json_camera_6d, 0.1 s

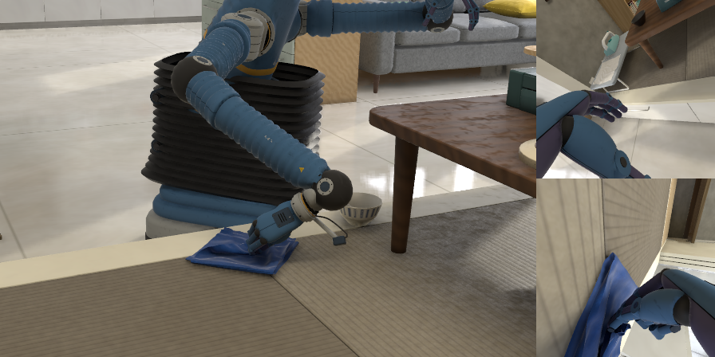R -24 160 1796, -41 47 78, -80 22 -55, 0, tips 17 34 144, 15 48 143, 6 37 68, -10 36 58. L 543 -466 2426, -2 95 32, -94 -13 31, 116, tips 15 27 139, 23 -111 142, 6 -111 142, -10 -112 137. Camera 749, 2 -95 -32
{"right": {"position": [-0.024, 0.160, 1.796], "rotation": [0.433, 0.853, -0.291, -0.805, 0.221, -0.551], "gripper": 0.000, "thumb": [0.017, 0.034, 0.144], "index": [0.015, 0.048, 0.143], "middle": [0.006, 0.037, 0.068], "ring": [-0.010, 0.036, 0.058]}, "left": {"position": [0.543, -0.466, 2.426], "rotation": [-0.330, 0.294, -0.897, -0.943, -0.128, 0.306], "gripper": 0.116, "thumb": [0.015, 0.027, 0.139], "index": [0.023, -0.111, 0.142], "middle": [0.006, -0.111, 0.142], "ring": [-0.010, -0.112, 0.137]}}

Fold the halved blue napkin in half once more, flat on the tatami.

{"right": {"position": [-0.024, 0.160, 1.795], "rotation": [0.433, 0.853, -0.291, -0.805, 0.221, -0.551], "gripper": 0.000, "thumb": [0.015, 0.044, 0.143], "index": [0.017, 0.038, 0.139], "middle": [0.006, 0.037, 0.066], "ring": [-0.010, 0.036, 0.058]}, "left": {"position": [0.543, -0.466, 2.426], "rotation": [-0.330, 0.294, -0.897, -0.944, -0.128, 0.305], "gripper": 0.116, "thumb": [0.015, 0.027, 0.139], "index": [0.023, -0.111, 0.142], "middle": [0.006, -0.111, 0.142], "ring": [-0.010, -0.112, 0.137]}}
